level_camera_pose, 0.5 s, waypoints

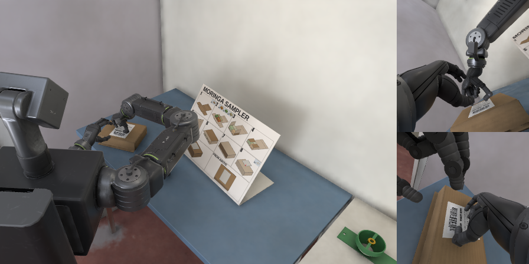R -309 852 1080, 0 100 0, -76 0 65, 26, tips 13 13 91, 13 66 92, 5 37 63, -8 34 56, -18 33 50. L -336 792 1001, 49 43 76, -7 89 -46, 44, tips 13 -11 105, 20 -68 106, 5 -67 106, -8 -33 55, -18 -32 50. Base. Camera 1709, 2 62 79, 100 -4 0
R423713520500600500424500565026t500500500i500500500m500500500r500500500l500500500 L416698500549543576493589454044t500500500i500500500m500500500r500500500l500500500 B500500500

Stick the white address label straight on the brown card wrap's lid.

R422717518500600500425500567026r500500499 L414692494550543576493589454061t500509500i500492500m500492500r500500499
